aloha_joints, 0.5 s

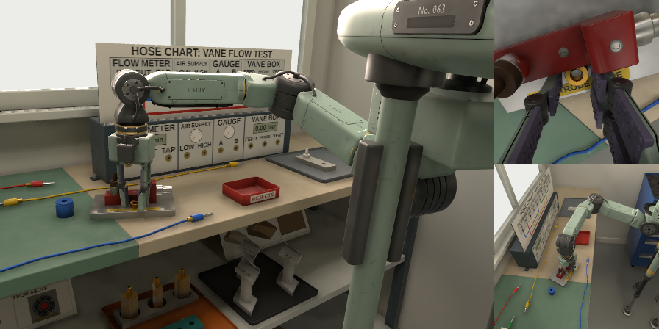R joints -13 107 -90 89 -73 91 120, 513 471 38, 0 0 -100, -31 -95 0, 29. Torso joints 565. Base. Camera -348 444 392, 92 -24 -30, -24 -97 5
[-0.227, 1.867, -1.565, 1.545, -1.275, 1.585, 2.087, 0.24, 0.565, 0.000, 0.000, 0.000]

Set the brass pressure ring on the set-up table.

[-0.227, 1.868, -1.564, 1.545, -1.275, 1.585, 2.087, 0.14, 0.565, 0.000, 0.000, 0.000]
